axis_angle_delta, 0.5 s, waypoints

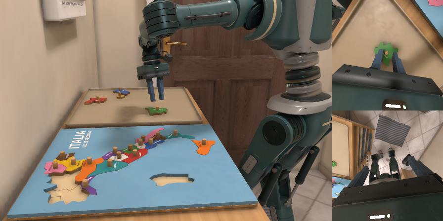R 332 -120 331, 0 0 -100, 0 -100 0, 110. L 282 412 65, -26 1 -97, 3 100 0, 27. Base. Camera -607 1014 375, 77 -55 -32, -59 -81 0

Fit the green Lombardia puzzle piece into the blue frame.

right position: 0.0 0.0 0.0
left position: 0.1 -0.2 -3.4; rotation: -0.46 -0.41 -0.79 0.1
base: 0.0 0.0 0.0
